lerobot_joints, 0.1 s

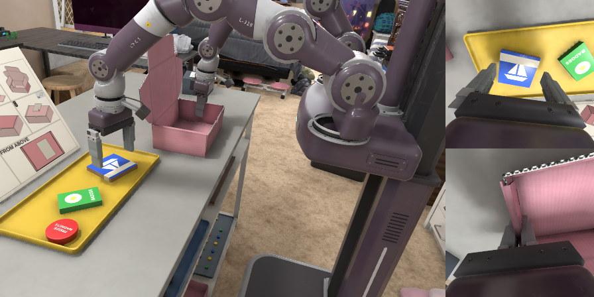R joints -6 39 19 94 -1 23 3, 484 -145 844, 7 0 -100, -7 100 -1, 13. L joints 7 62 -3 74 0 47 -21, 574 254 858, 0 0 -100, 24 97 0, 94. Torso joints 695. Base. Camera 151 875 1283, 20 -86 -47, -96 -28 10
{"right_j1.pos": -6.2, "right_j2.pos": 39.3, "right_j3.pos": 19.4, "right_j4.pos": 94.4, "right_j5.pos": -1.4, "right_j6.pos": 22.7, "right_j7.pos": 3.3, "right_grip.pos": 14, "left_j1.pos": 7.2, "left_j2.pos": 62.4, "left_j3.pos": -3.2, "left_j4.pos": 74.0, "left_j5.pos": 0.0, "left_j6.pos": 46.7, "left_j7.pos": -20.8, "left_grip.pos": 100, "t1.pos": 694.7, "forward.pos": 0.0, "left.pos": 0.0, "turn_left.pos": 0.0}

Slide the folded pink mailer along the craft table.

{"right_j1.pos": -6.8, "right_j2.pos": 40.4, "right_j3.pos": 18.7, "right_j4.pos": 92.7, "right_j5.pos": -1.6, "right_j6.pos": 23.8, "right_j7.pos": 6.3, "right_grip.pos": 0, "left_j1.pos": 6.3, "left_j2.pos": 64.8, "left_j3.pos": -3.4, "left_j4.pos": 71.5, "left_j5.pos": 0.0, "left_j6.pos": 47.0, "left_j7.pos": -21.7, "left_grip.pos": 100, "t1.pos": 694.7, "forward.pos": 0.1, "left.pos": 0.1, "turn_left.pos": 0.0}
